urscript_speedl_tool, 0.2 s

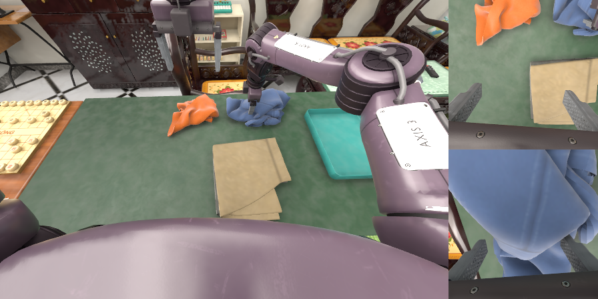R 122 470 555, 1 97 24, -3 24 -97, 99. L -77 205 381, 0 100 0, 100 0 -4, 110. Base. Head 2 58. Camera 1299, 0 85 53, 100 0 0

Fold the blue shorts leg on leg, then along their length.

speedl(in_tool([-0.001, 0.002, 0.038, 0.00, 0.00, 0.00]), a=5) # right
rq_move(26) # right
speedl(in_tool([0.000, 0.000, 0.000, 0.00, 0.00, 0.00]), a=5) # left
rq_move(0) # left
set_base([0.000, 0.000, 0.00])
set_head([0.00, 0.00])
